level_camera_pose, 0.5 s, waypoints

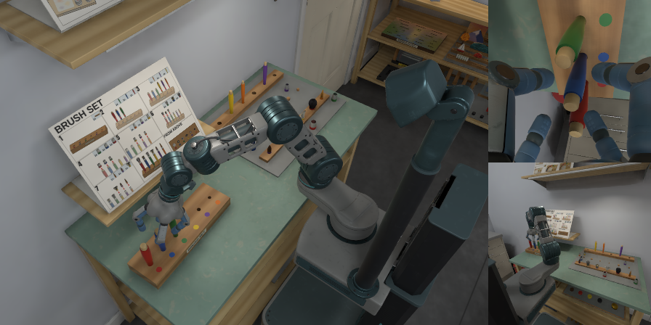R -253 1029 626, -31 95 -8, 11 -5 -99, 56, tips 0 -37 157, 46 0 158, 0 38 158, -46 0 158. Base. Camera 1184, 0 76 65, 100 0 0
R437757406469595492511495401056t500500500i500500500m500500500r500500500 B500500500

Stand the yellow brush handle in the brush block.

R437744407469595492511495401056i492500500r509500500
